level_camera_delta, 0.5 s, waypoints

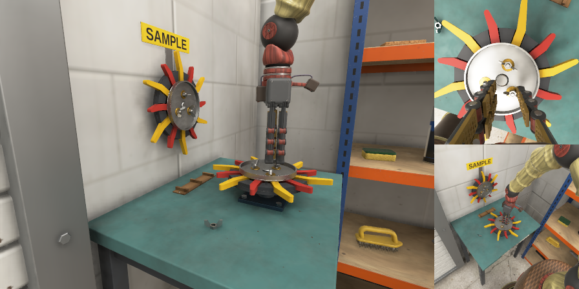R 140 142 565, 0 100 0, 9 0 100, 35. Base. Camera 260, 0 21 98, 100 0 0

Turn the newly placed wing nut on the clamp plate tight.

R529511495 B500500500
